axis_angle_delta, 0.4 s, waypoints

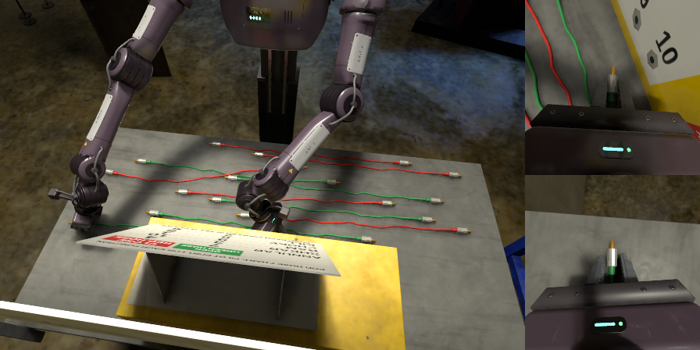R 593 -553 16, 11 -55 -83, -98 -19 0, 26. L 563 99 16, 22 53 -82, 92 -39 0, 16. Base. Camera 937 102 956, -54 -9 -84, -15 99 -1

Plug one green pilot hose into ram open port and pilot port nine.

right position: 0.0 -0.6 0.0; gripper: 2.5
left position: 0.0 0.1 -0.3; rotation: -0.74 0.62 -0.26 0.3; gripper: 0.0
base: 0.0 0.0 0.0
